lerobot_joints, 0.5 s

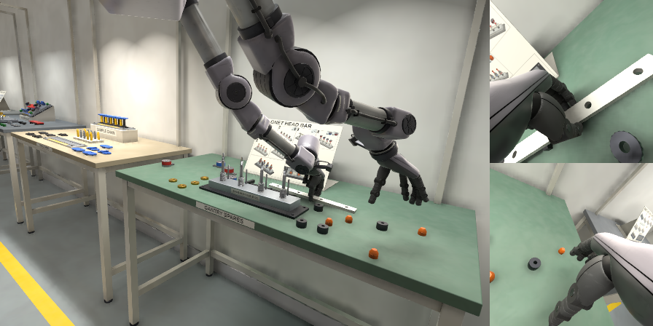R joints 32 -16 47 157 43 -164, 623 8 983, 0 0 -100, 100 0 0, 96, tips 15 -12 123, 26 105 124, 5 106 125, -16 106 122, -40 102 103. L joints 25 -2 30 -49 -39 76, 555 314 881, -5 5 -100, -74 -68 0, 27, tips 15 -26 124, 22 -68 125, 5 -68 125, -11 -40 65, -27 -38 58. Torso joints 717. Base. Camera 58 -614 1235, 23 95 -23, 97 -23 5
{"right_j1.pos": 31.7, "right_j2.pos": -15.7, "right_j3.pos": 46.6, "right_j4.pos": 157.0, "right_j5.pos": 43.5, "right_j6.pos": -164.4, "right_grip.pos": 100, "right_thumb_x.pos": 15.0, "right_thumb_y.pos": -12.0, "right_thumb_z.pos": 123.1, "right_index_x.pos": 25.9, "right_index_y.pos": 105.4, "right_index_z.pos": 124.4, "right_middle_x.pos": 5.0, "right_middle_y.pos": 106.2, "right_middle_z.pos": 125.3, "right_ring_x.pos": -16.1, "right_ring_y.pos": 106.2, "right_ring_z.pos": 121.7, "right_little_x.pos": -39.7, "right_little_y.pos": 102.0, "right_little_z.pos": 103.2, "left_j1.pos": 25.4, "left_j2.pos": -1.9, "left_j3.pos": 29.6, "left_j4.pos": -48.9, "left_j5.pos": -39.1, "left_j6.pos": 76.3, "left_grip.pos": 28, "left_thumb_x.pos": 14.7, "left_thumb_y.pos": -25.8, "left_thumb_z.pos": 123.9, "left_index_x.pos": 22.3, "left_index_y.pos": -67.5, "left_index_z.pos": 125.0, "left_middle_x.pos": 5.0, "left_middle_y.pos": -67.7, "left_middle_z.pos": 124.7, "left_ring_x.pos": -11.3, "left_ring_y.pos": -39.9, "left_ring_z.pos": 64.6, "left_little_x.pos": -27.2, "left_little_y.pos": -38.0, "left_little_z.pos": 58.3, "t1.pos": 717.1, "forward.pos": 0.0, "left.pos": 0.0, "turn_left.pos": 0.0}

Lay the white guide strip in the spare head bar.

{"right_j1.pos": 31.7, "right_j2.pos": -15.7, "right_j3.pos": 46.7, "right_j4.pos": 157.0, "right_j5.pos": 43.5, "right_j6.pos": -164.4, "right_grip.pos": 100, "right_thumb_x.pos": 15.0, "right_thumb_y.pos": -11.9, "right_thumb_z.pos": 123.1, "right_index_x.pos": 25.9, "right_index_y.pos": 105.4, "right_index_z.pos": 124.4, "right_middle_x.pos": 5.0, "right_middle_y.pos": 106.2, "right_middle_z.pos": 125.3, "right_ring_x.pos": -16.1, "right_ring_y.pos": 106.2, "right_ring_z.pos": 121.8, "right_little_x.pos": -39.7, "right_little_y.pos": 102.0, "right_little_z.pos": 103.2, "left_j1.pos": 18.6, "left_j2.pos": -2.7, "left_j3.pos": 51.5, "left_j4.pos": -39.3, "left_j5.pos": -50.4, "left_j6.pos": 61.8, "left_grip.pos": 12, "left_thumb_x.pos": 19.1, "left_thumb_y.pos": -59.7, "left_thumb_z.pos": 110.8, "left_index_x.pos": 21.3, "left_index_y.pos": -50.4, "left_index_z.pos": 119.8, "left_middle_x.pos": 5.0, "left_middle_y.pos": -51.7, "left_middle_z.pos": 118.5, "left_ring_x.pos": -11.4, "left_ring_y.pos": -39.9, "left_ring_z.pos": 58.7, "left_little_x.pos": -27.2, "left_little_y.pos": -38.0, "left_little_z.pos": 55.0, "t1.pos": 717.1, "forward.pos": 0.1, "left.pos": -0.1, "turn_left.pos": 0.0}
